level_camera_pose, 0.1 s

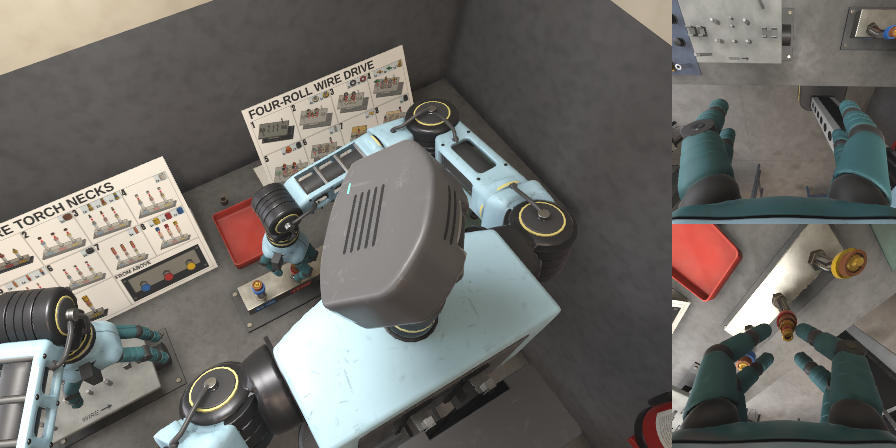R -112 921 436, 0 100 0, 96 0 -27, 24, tips 19 -20 131, 19 20 131, -19 20 131, -19 -20 131. L -346 746 187, 0 100 0, 87 0 49, 112, tips 19 66 131, 19 -66 131, -19 -66 131, -19 66 131. Base. Camera 1079, -2 86 50, 100 2 0
R472730359500600500596500473024t500500500i500500500m500500500r500500500 L414686297500600500587500549112t500500500i500500500m500500500r500500500 B500500500

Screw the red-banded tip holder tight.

R472730358500600500596500473015t500505500i500495500m500495500r500504500
